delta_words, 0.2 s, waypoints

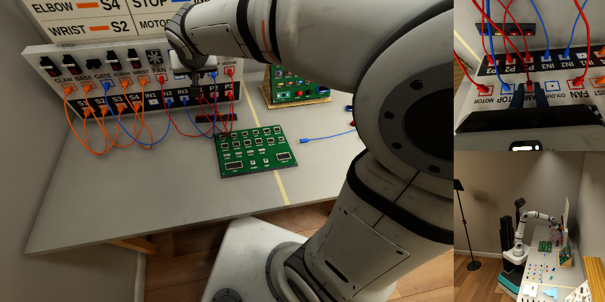R -93 337 509, -11 78 61, -98 0 -18, 21. Base. Head 21 56. Camera 498, 0 83 56, 100 0 0

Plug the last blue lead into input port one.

R right 16 up 17 near 38 tipnear 1 ccw 4 B500500500 E500500
